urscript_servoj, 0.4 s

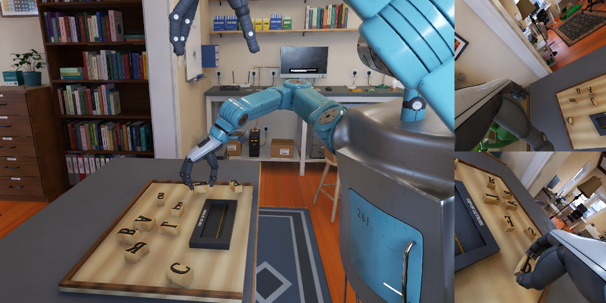R joints 65 105 -50 134 73 -54 43, 432 -406 908, 0 0 -100, 100 -4 0, 40, tips 15 20 124, 21 75 125, 4 76 125. L joints 149 -8 -63 52 79 -115 59, 471 -43 1283, 0 0 -100, -100 0 0, 96, tips 15 12 123, 21 -106 124, 4 -106 125. Torso joints 181. Base. Camera 606 476 1280, -26 -92 -29, -96 28 -1
servoj([1.1282, 1.8373, -0.8796, 2.3315, 1.2799, -0.9503, 0.7496]) # right
rq_move(149) # right
set_thumb([0.015, 0.020, 0.124]) # right
set_index([0.021, 0.075, 0.125]) # right
set_middle([0.004, 0.076, 0.125]) # right
servoj([2.5995, -0.1338, -1.0956, 0.9014, 1.3826, -2.0096, 1.0250]) # left
rq_move(0) # left
set_thumb([0.015, 0.012, 0.123]) # left
set_index([0.021, -0.106, 0.124]) # left
set_middle([0.004, -0.106, 0.125]) # left
set_torso([0.181])
set_base([0.000, 0.000, 0.0000])

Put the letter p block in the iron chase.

servoj([1.2147, 1.7862, -0.8094, 2.1757, 1.7996, -1.0156, -0.0633]) # right
rq_move(189) # right
set_thumb([0.016, 0.038, 0.120]) # right
set_index([0.020, 0.062, 0.122]) # right
set_middle([0.004, 0.068, 0.123]) # right
servoj([2.6070, -0.1376, -1.0947, 0.8904, 1.3823, -2.0106, 1.0190]) # left
set_torso([0.179])
set_base([0.000, 0.000, -0.0001])
